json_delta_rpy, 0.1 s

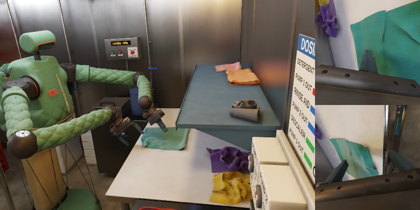R 728 -112 960, 60 14 -79, -77 -17 -62, 110. L 888 -6 972, 63 -24 -73, -68 27 -68, 0. Base. Camera 1308 -1341 1646, -30 89 -34, 95 30 -8

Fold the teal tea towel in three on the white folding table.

{"right": {"position": {"x": -1.2, "y": 0.2, "z": -8.8}, "rotation": {"roll": -0.1, "pitch": 0.0, "yaw": 0.4}}, "left": {"position": {"x": 3.9, "y": -9.4, "z": -4.9}, "rotation": {"roll": 0.2, "pitch": 0.3, "yaw": -1.2}}}
